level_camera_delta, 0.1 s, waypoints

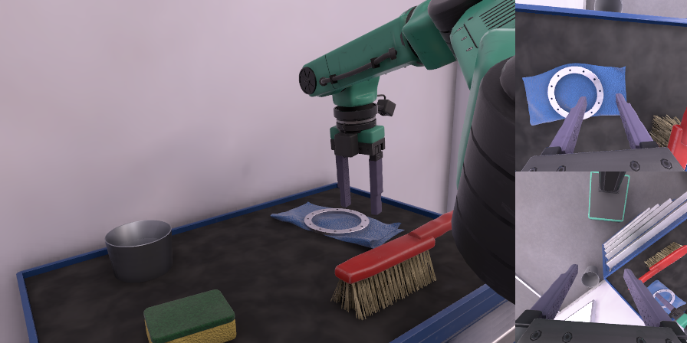R 420 43 412, 0 100 0, -98 0 20, 80. L 166 258 681, 8 99 7, 69 -1 -73, 50. Camera 1273, -2 27 96, 100 6 0

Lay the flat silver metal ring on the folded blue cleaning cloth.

R500500499500500500500 L500458481500500501518
